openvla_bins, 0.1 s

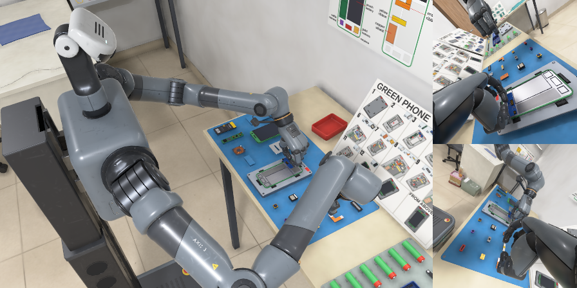R 296 165 1051, 11 71 69, -26 -65 71, 9, tips 17 28 107, 25 64 109, 6 44 75, -13 40 67. L 253 59 1282, 10 72 68, -59 -51 63, 0, tips 17 -36 107, 25 -55 109, 6 -45 64, -13 -42 57. Base. Camera 981, -11 -72 -69

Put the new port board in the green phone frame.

128 128 128 128 128 128 24 128 128 128 128 128 128 128 128 128 128 128 128 131 129 128 128 128 128 0 128 128 128 128 128 128 128 128 128 128 128 128 128 128 128
